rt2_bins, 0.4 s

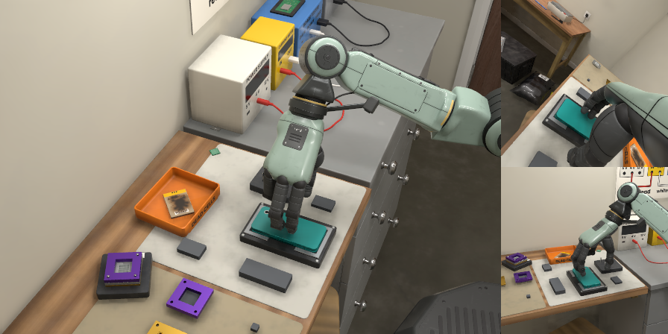R 553 138 49, 1 0 -100, 26 97 1, 72, tips 20 11 149, 31 102 150, 8 101 150, -13 48 79. Base. Camera 495 897 835, 13 -73 -68, -98 -18 0

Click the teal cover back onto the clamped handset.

0 126 119 120 128 129 128 96 128 128 128 128 128 128 128 128 128 128 128 128 128 128 128
